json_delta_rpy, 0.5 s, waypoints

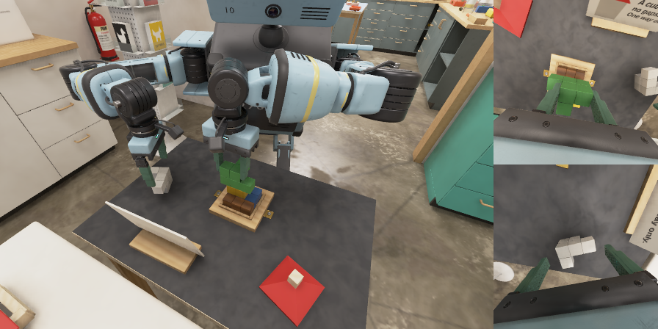R 427 -281 91, 0 0 -100, 99 11 0, 105. L 474 -61 155, 0 0 -100, -33 -94 0, 54. Base. Camera 864 13 523, -75 -7 -66, -12 99 2

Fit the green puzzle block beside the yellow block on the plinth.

{"right": {"position": {"x": -0.1, "y": 0.1, "z": 0.2}}, "left": {"position": {"x": 0.4, "y": 1.7, "z": -16.1}, "grip": 0.39}}
